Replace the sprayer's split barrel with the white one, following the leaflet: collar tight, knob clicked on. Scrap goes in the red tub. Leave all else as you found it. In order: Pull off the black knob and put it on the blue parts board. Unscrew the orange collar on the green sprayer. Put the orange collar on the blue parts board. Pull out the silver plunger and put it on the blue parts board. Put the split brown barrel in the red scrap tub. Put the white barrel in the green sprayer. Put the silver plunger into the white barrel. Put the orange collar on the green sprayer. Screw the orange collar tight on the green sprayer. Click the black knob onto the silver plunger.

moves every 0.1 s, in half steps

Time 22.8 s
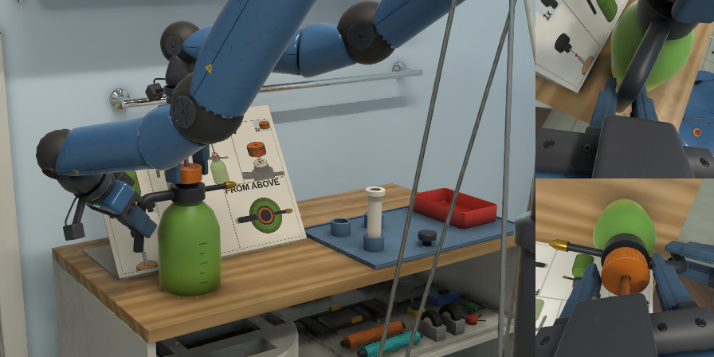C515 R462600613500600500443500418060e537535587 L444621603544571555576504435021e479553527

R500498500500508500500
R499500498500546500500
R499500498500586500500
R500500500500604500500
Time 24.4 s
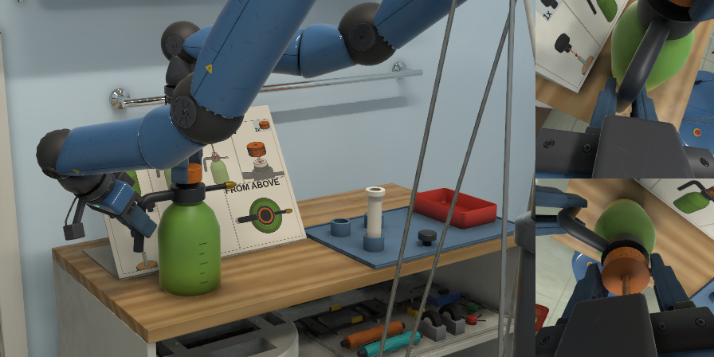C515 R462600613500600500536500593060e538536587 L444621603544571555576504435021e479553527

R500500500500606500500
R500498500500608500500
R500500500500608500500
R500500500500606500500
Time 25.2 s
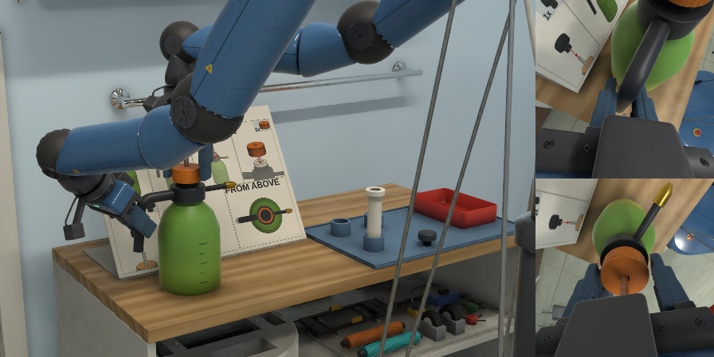C515 R462600613501600500591499458060e537535587 L444621603544571555576504435021e479553527

R500500500500606500500
R500500500501606502500
R500500500501606502500
R500500500500606500500
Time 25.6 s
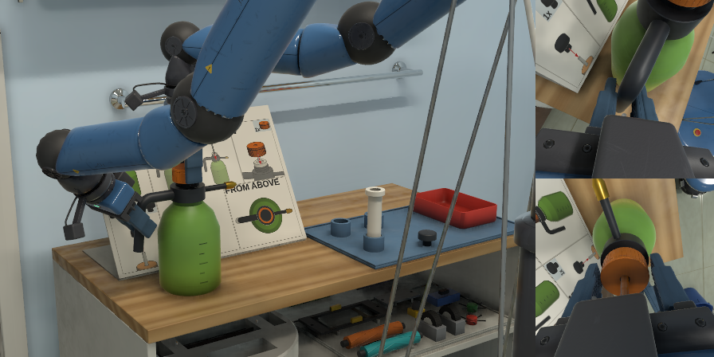C515 R462601613500600500532500405060e537535587 L444621603544571555576504435021e479553527

R500498500500600500500
R500498500500562500500
R502500499500522500500
hold
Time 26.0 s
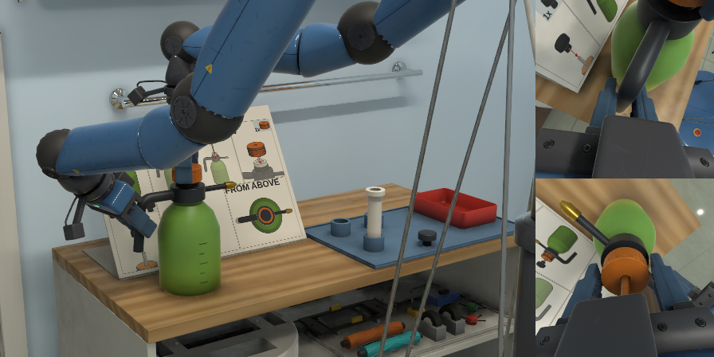C515 R462600613500600500494500400060e537535587 L444621603544571555576504435021e479553527

hold
R499500498500500500481
hold
R500498500
hold
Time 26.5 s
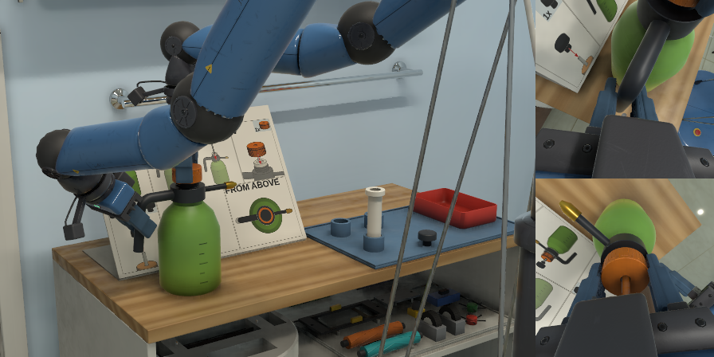C515 R462600613500600500494500400051e537535587 L444621603544571555576504435021e479553527

hold
hold
R500498500500492500500
R500498500500454500500
R500498500500414500500
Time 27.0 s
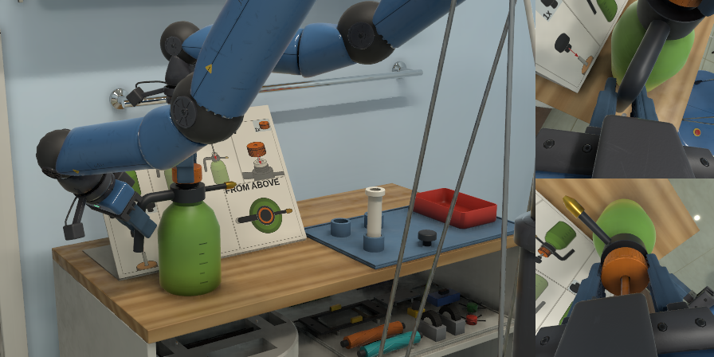C515 R462600613501600500509500400051e537535587 L444621603544571555576504435021e479553527

R500498500500396500500
R500498500500392500500
R500498500500392500500
R500498500500392500500
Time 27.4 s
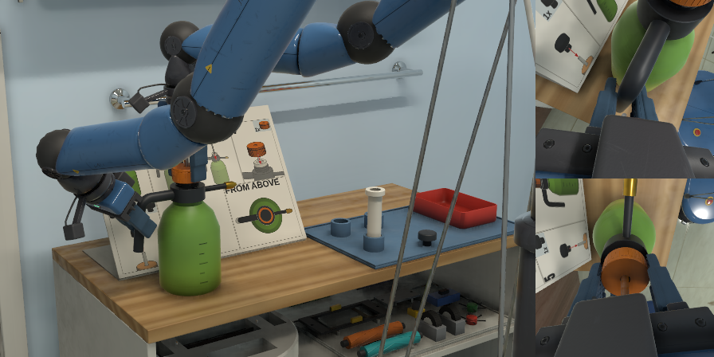C515 R462600613501600500578500438051e537535587 L444621603544571555576504435021e479553527

R500498500500392500500
R500498500500394500500
R500498500500394500500
R500498500500392500500
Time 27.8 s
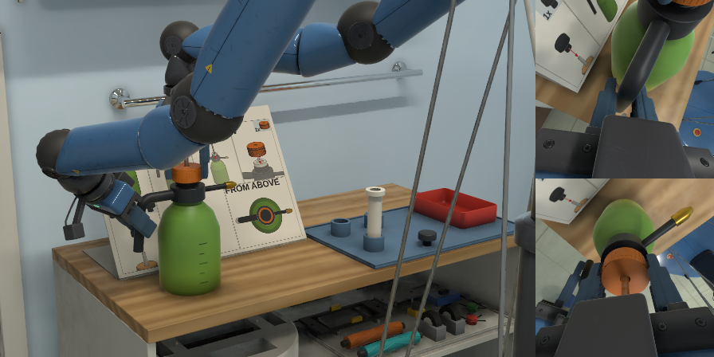C515 R462600613500600500600500504051e537535587 L444621603544571555576504435021e479553527

R500498500500392500500
R500498500500394500500
R500498500500394500500
R500498500500392500500
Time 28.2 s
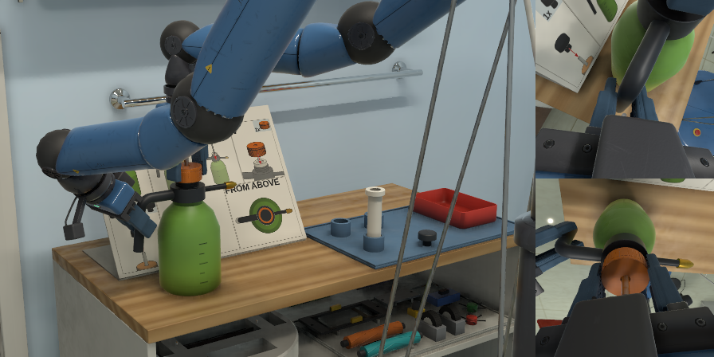C515 R462600613500600501557500582051e537535587 L444621603544571555576504435021e479553527

R500498500500392500500
R502498499500392500500
R502498499500394500500
R500498500500392500500
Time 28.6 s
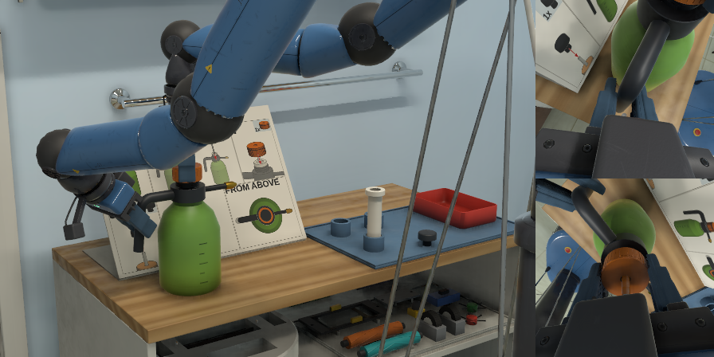C515 R462600613500600500480500598051e538536587 L444621603544571555576504435021e479553527

R500498500500392500500
R500498500500394500500
R500498500500394500500
R500498500500392500500
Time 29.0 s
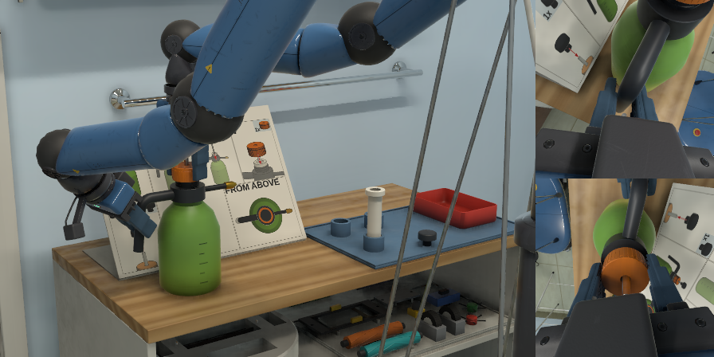C515 R462600613500600500415500552051e537535587 L444621603544571555576504435021e479553527

R500498500500392500500
R500498500500392500500
R500498500500392500500
R500498500500394500500
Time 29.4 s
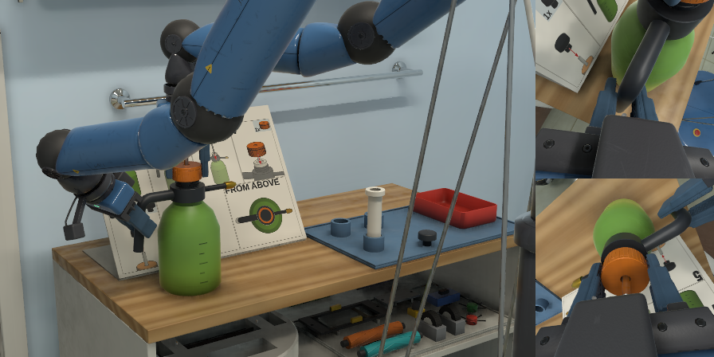C515 R462600613500600500404500473051e537535587 L444621603544571555576504435021e479553527

R500496500500394500500
R502496499500400500500
R500498500500438500500
R500498500500478500500
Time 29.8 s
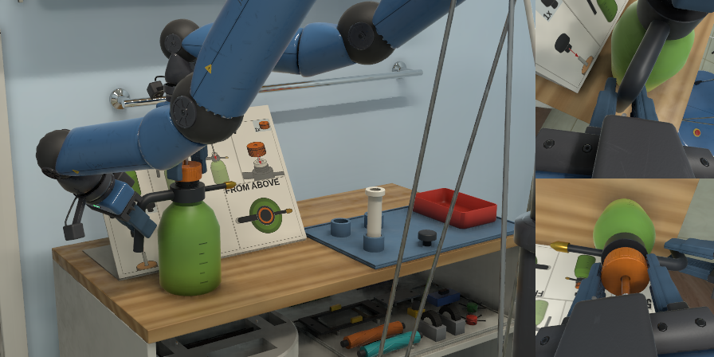C515 R462600613501600500441500419051e537535587 L444621604544571555576504435021e479553527

hold
hold
R500498500500500500514
R500498500500500500509
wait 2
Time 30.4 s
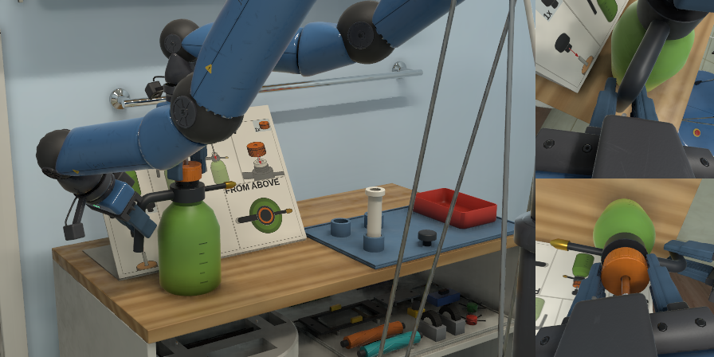C515 R462600613501600500443500418051e537535587 L444621603544571555576504435021e479553527

R502498499
hold
R502500499500506500500
R500500500500544500500
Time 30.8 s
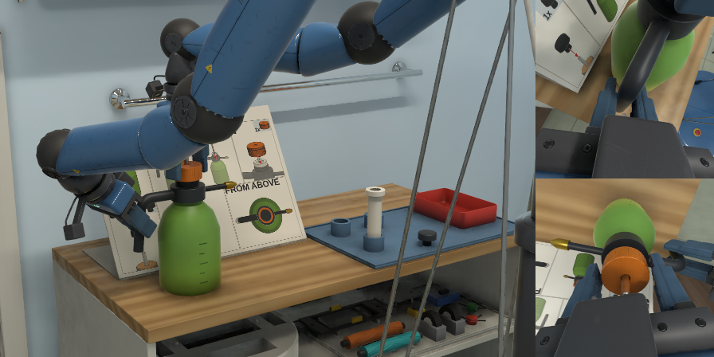C515 R462599613500600500441500419060e537535587 L444621603544571555576504435021e479553527

R500500500500582500500
R500500500500600500500
R502500499500604500500
R502500499500602500500
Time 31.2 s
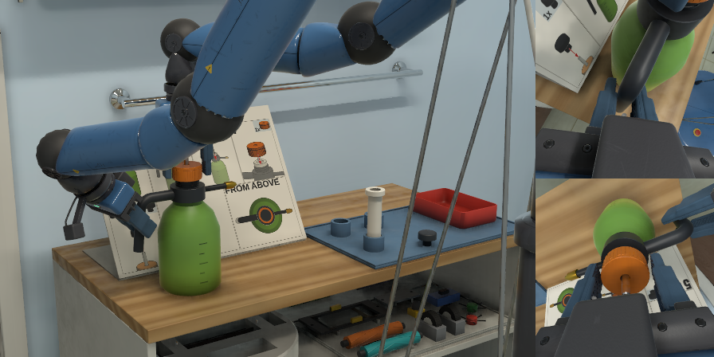C515 R462599613500600500403500476060e537535587 L444621603544571555576504435021e479553527

R502500499500602500500
R500500500500604500500
R499498498500596500500
R499498498500558500500
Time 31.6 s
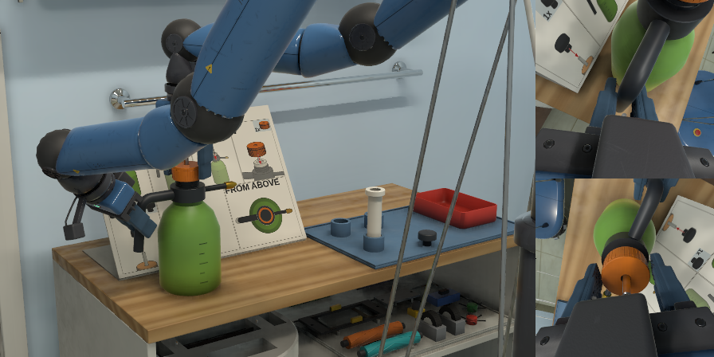C515 R462599613500600500413500550060e538536587 L444621603544571555576504435021e479553527

R500500500500520500500
hold
hold
R500498500500500500481
hold
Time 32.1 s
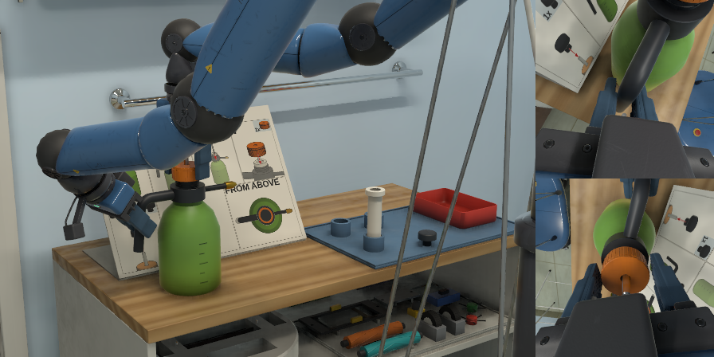C515 R462599613500600500418500558060e538536587 L444621603544571555576504435021e479553527

hold
hold
hold
hold
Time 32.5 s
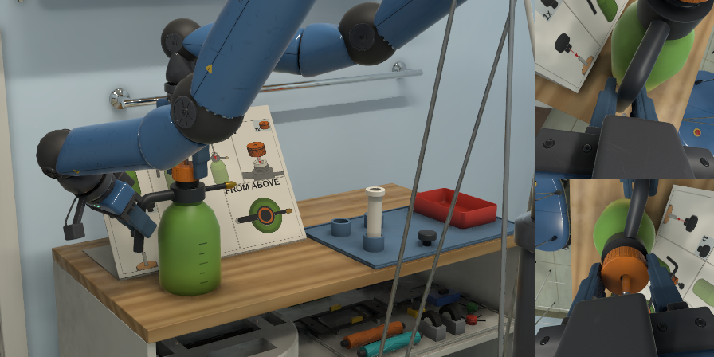C515 R462599613500600500418500558051e538536587 L444621603544571555576504435021e479553527

R502500499500492500500
R502500499500456500500
R500500500500418500500
R500500500500400500500
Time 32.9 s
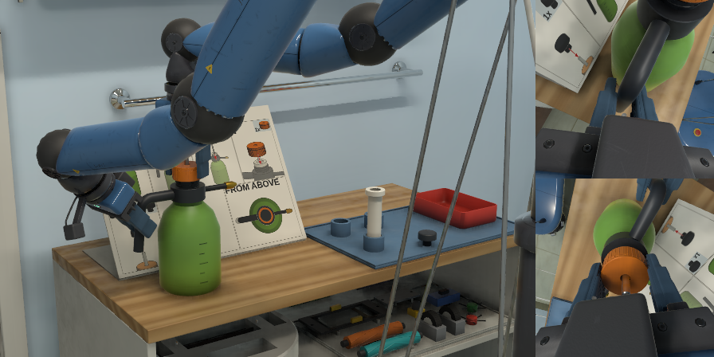C515 R462599613500600500404500529051e538535587 L444621603544571555576504435021e479553527

R499500498500396500500
R499500498500398500500
R499500498500398500500
R502500499500396500500
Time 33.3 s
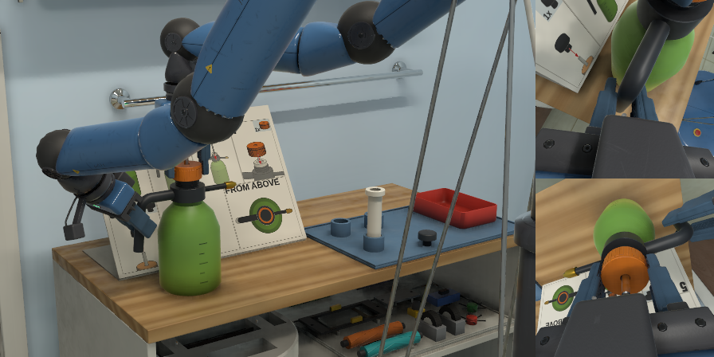C515 R462599613500600500412500453051e537535587 L444621603544571555576504435021e479553527

R502500499500404500500
R500496500500440500500
R500494500
R500494500
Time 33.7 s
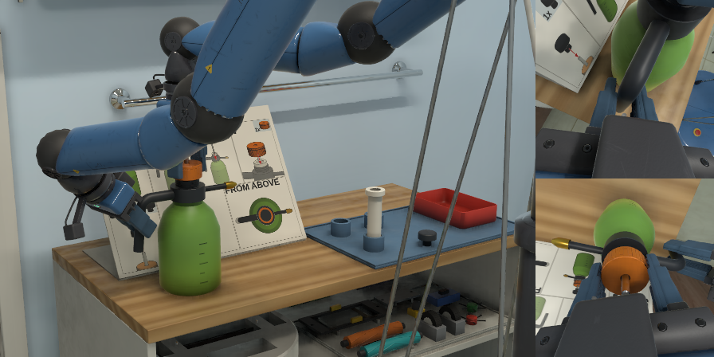C515 R462598613501600500443500418051e537535587 L444621603544571555576504435021e479553527

hold
hold
hold
R500484500
R500464500
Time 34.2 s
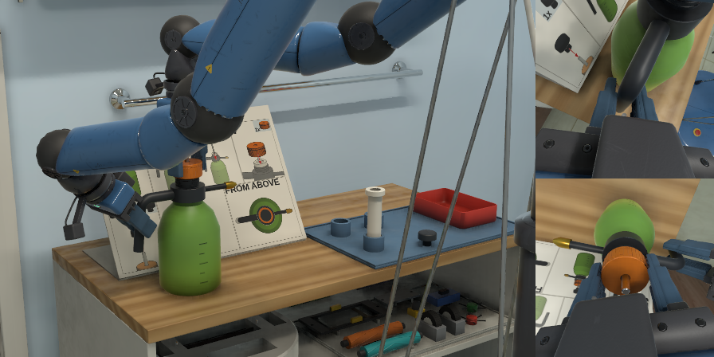C515 R462597613500600500442500418051e537535587 L444621603544571555576504435021e479553527

R500440500
R503424501500502500500
R515424508500514500500
R534442519500530500500
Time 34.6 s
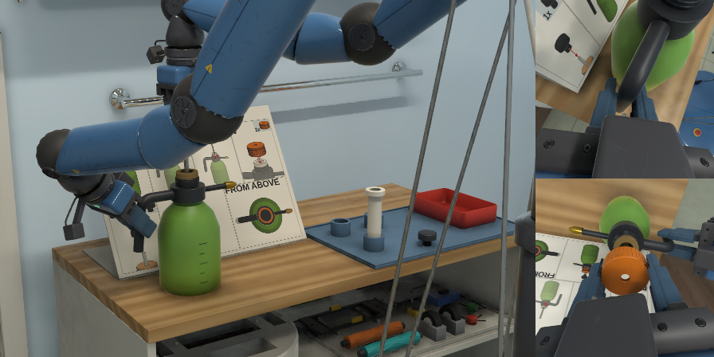C515 R463582614500600500439500421051e538536587 L444621603544571555576504435021e479553527

R558468537502556508500
R579490553502580514500
R594508562501592515500
R600518565498594514500
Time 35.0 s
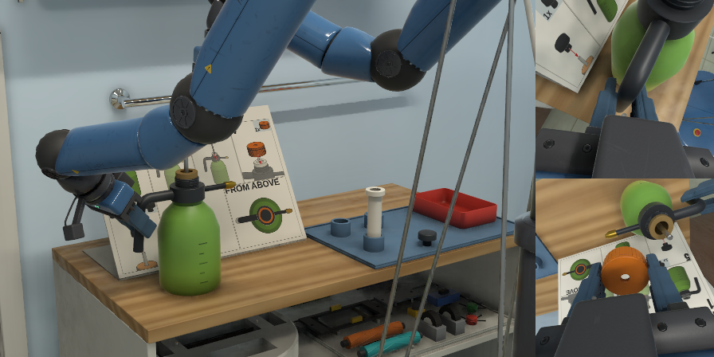C515 R479579624491600503407493464051e552548589 L444621603544571555576504435021e479553527

R600524565497596512500
R598524566496598511500
R599524563493596508500
R601522563490596507500
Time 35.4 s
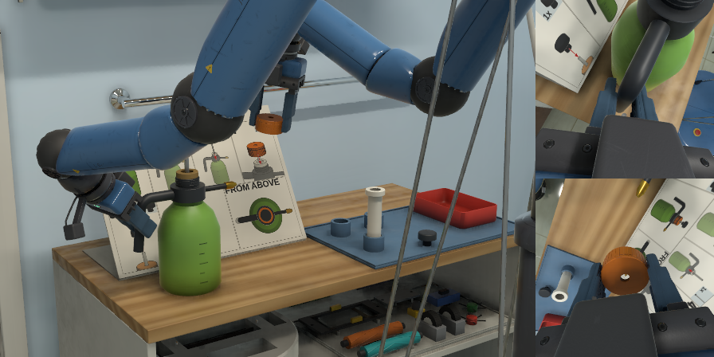C515 R501584638486599508408484536051e568557590 L444621603544571555576504435021e479553527

R601522563490596507500
R601524563491596504500
R603526562489594501500
R603526562487594500500
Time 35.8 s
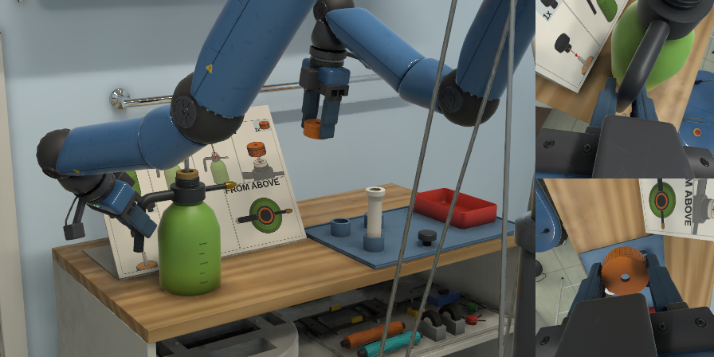C515 R524589652489599509456487589051e580561591 L444621603544571555576504435021e479553527

R602534560486596498500
R598542557486596494500
R598554557487594491500
R595564554488590493500
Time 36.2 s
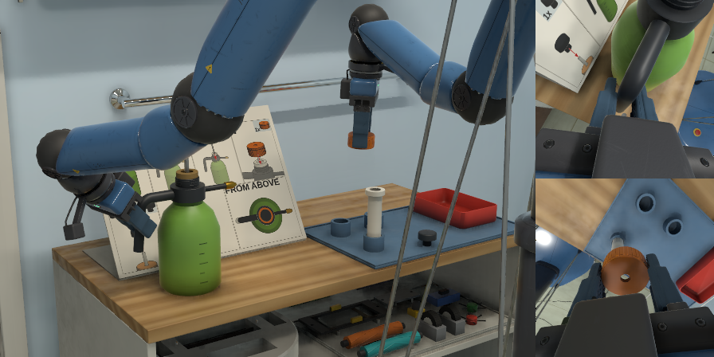C515 R546598664497600503527498596051e586561596 L444621603544571555576504435021e479553527

R587576552493582495500
R578588547499574498500
R563602539502560499500
R547612529502546499500
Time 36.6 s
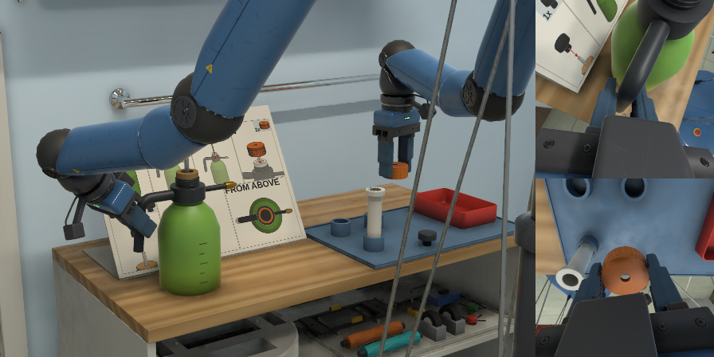C515 R563618674500600499574500567051e591560600 L444621603544571555576504435021e479553527

R527612520502528499500
R512610512503514501500
R503590505503506501500
R499566503
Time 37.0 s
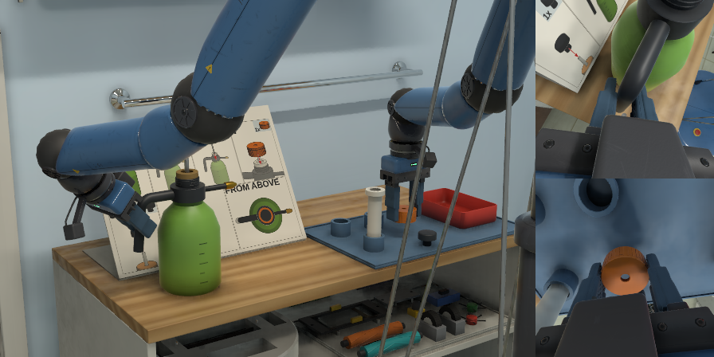C515 R568641677500600500584500555051e591558605 L444621603544571555576504435021e479553527

R498542501
R497528499
hold
R500502500
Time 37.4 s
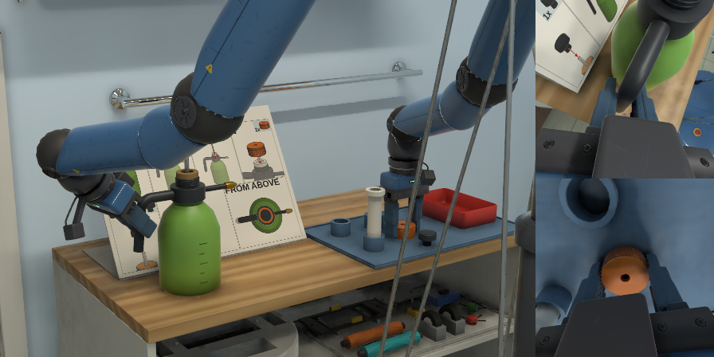C515 R567648678500600500584500555051e590556608 L444621603544571555576504435021e479553527

hold
hold
R499500498500500500515
hold
hold
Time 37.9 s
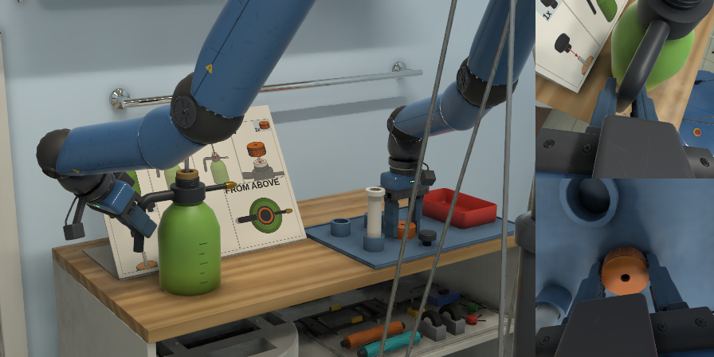C515 R567648677500600501584500555055e590556608 L444621603544571555576504435021e479553527

R500500500
hold
hold
R500494500
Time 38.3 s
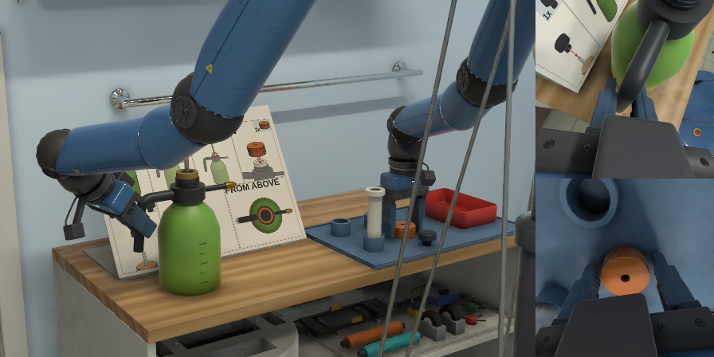C515 R567648677500600500584500555066e590556608 L444621603544571555576504435021e479553527

R500472500
R499446498
R494414496
R487392491500498500500
